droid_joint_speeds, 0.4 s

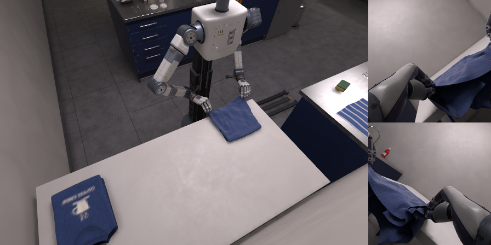R joints 15 46 -111 100 -94 -81 128, 258 -123 61, 70 31 -65, 59 26 76, 0, tips 14 36 126, 20 51 126, 3 51 127, -13 46 122, -28 49 109. L joints -49 17 -11 100 -1 37 3, 255 165 62, 72 -26 -65, -61 22 -76, 0, tips 16 -38 125, 22 -50 126, 4 -48 126, -12 -47 122, -28 -49 110. Torso joints 862. Base. Camera 1020 -689 1183, -53 25 -81, 43 90 0

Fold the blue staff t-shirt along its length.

[0.14, 0.18, -0.02, 0.38, 0.06, 0.09, -0.17, 1.00, 0.000, 0.000, 0.000, 0.000, 0.000, 0.000, 0.000, 0.000, 0.000, 0.000, 0.000, 0.000, 0.000, 0.000, 0.000, -0.11, 0.08, 0.08, 0.37, 0.04, -0.23, 0.04, 1.00, 0.000, 0.000, 0.000, 0.000, 0.000, 0.000, 0.000, 0.000, 0.000, 0.000, 0.000, 0.000, 0.000, 0.000, 0.000, 0.001, 0.000, 0.000, 0.000]
